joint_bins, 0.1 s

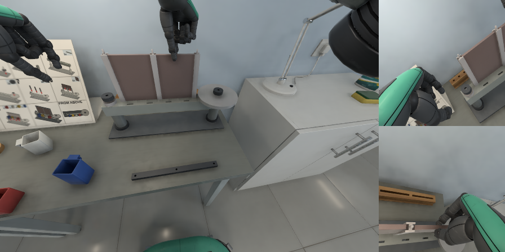R joints 132 15 -89 75 77 -101 82, 618 -30 275, -7 1 -100, 89 -45 -7, 0, tips 12 34 126, 17 52 126, 6 44 68, -10 41 60, -22 40 55. L joints 106 75 -56 122 79 -79 42, 533 246 273, 16 -10 -98, -98 9 -17, 17, tips 15 -24 125, 15 -69 126, 6 -44 75, -10 -40 66, -21 -39 60. Torso joints 117. Base. Head -8 30. Camera 221 -12 403, 66 -12 -74, -13 -99 4

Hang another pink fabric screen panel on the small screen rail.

128 128 128 128 128 128 128 44 128 125 128 128 132 128 128 128 129 128 128 129 128 128 129 128 128 128 128 128 128 128 44 128 128 128 128 128 128 128 128 128 128 128 128 128 128 128 128 128 128 128 128 128
